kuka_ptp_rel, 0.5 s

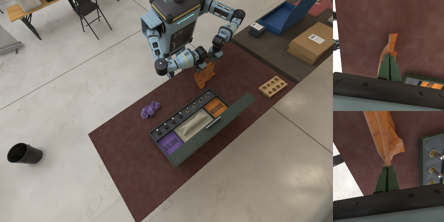R joints 89 30 -83 109 -102 94 -12, 413 -97 970, 0 0 -100, 100 0 0, 2. L joints 93 27 -87 107 81 -90 -10, 414 78 971, 0 0 -100, 100 0 0, 2. Torso joints 493. Base. Camera 1022 -785 2036, -41 21 -89, 60 79 -9

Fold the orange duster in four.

R: PTP_REL {A1 -4.31, A2 1.61, A3 -3.02, A4 6.86, A5 -4.93, A6 -2.10, A7 5.62}
R: GRIP(0.0)
L: PTP_REL {A1 -3.46, A2 1.41, A3 -3.72, A4 7.01, A5 -4.78, A6 2.60, A7 6.27}
L: GRIP(0.0)
